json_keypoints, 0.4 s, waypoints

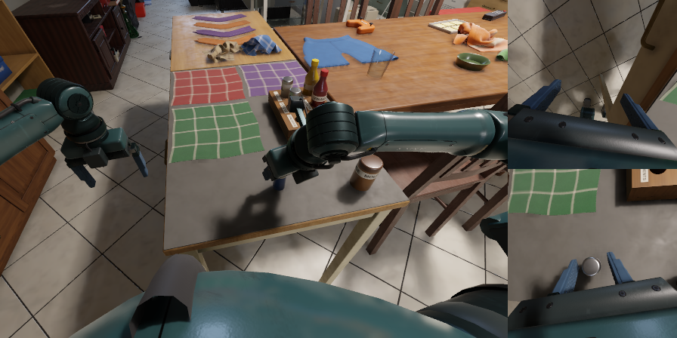R 413 -168 806, 49 9 -87, 17 -99 0, 53. L 543 195 755, 0 0 -100, 0 -100 0, 110. Base. Head -16 48. Camera 105 -22 1182, 64 -18 -74, -27 -96 0
{"right": {"points": [354.6, -178.7, 910.0, 407.1, -132.1, 806.0, 419.5, -204.2, 805.7]}, "left": {"points": [542.8, 194.9, 874.7, 542.8, 129.9, 754.6, 542.7, 259.9, 754.7]}, "base": [0.0, 0.0, 0.000], "head": [-0.276, 0.837]}

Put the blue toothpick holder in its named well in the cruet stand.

{"right": {"points": [354.6, -178.7, 910.0, 407.3, -133.7, 806.0, 419.2, -202.7, 805.7]}, "left": {"points": [542.8, 195.0, 874.8, 542.8, 130.0, 754.7, 542.7, 260.0, 754.8]}}
